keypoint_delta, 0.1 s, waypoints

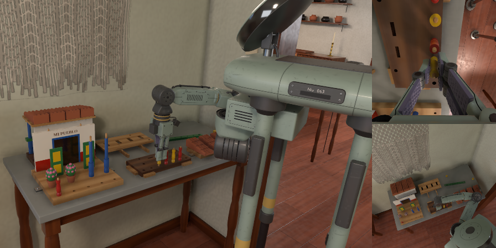R -65 542 1168, -1 100 0, 64 0 -77, 13. Base. Camera 590, 2 33 94, 100 -7 0

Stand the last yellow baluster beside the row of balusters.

R500510500508500491492500509 B500500500
